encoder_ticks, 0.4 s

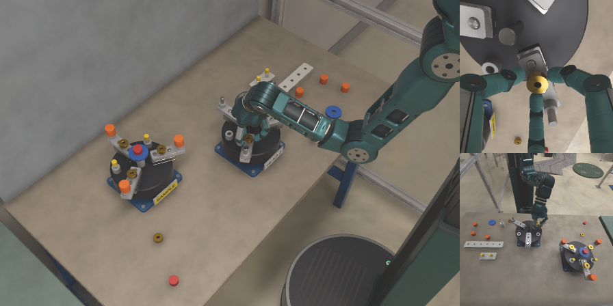R joints -10 10 103 -27 -84 -140, 482 20 138, 0 0 -100, -83 56 0, 32, tips 0 -25 152, 21 12 152, -21 12 153. Torso joints 810. Camera 120 824 1221, 28 -53 -80, -88 -48 1
1936,2166,3225,1746,1097,450,32,0,-25,152,21,12,152,-21,12,153,810

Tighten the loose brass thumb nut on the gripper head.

1940,2160,3232,1761,1109,428,29,0,-23,152,18,11,152,-18,10,153,810
